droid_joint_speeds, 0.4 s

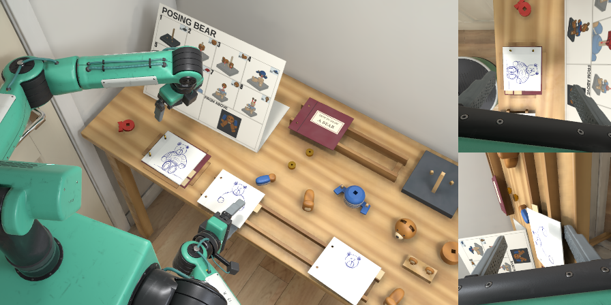R joints -1 29 -53 117 -47 -74 -11, 469 -161 56, 88 -20 -42, -41 9 -91, 85. L joints 78 16 -84 82 68 -105 -50, 641 74 230, 6 29 -95, 92 -39 -6, 110. Torso joints 765. Base. Camera -145 -461 1522, 46 23 -86, 38 -92 -4

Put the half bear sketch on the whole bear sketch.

[0.04, -0.01, 0.02, -0.04, 0.04, 0.03, -0.01, 0.23, 0.00, 0.00, 0.00, 0.00, 0.00, 0.00, 0.00, 0.00, 0.000, 0.000, 0.000, 0.000]
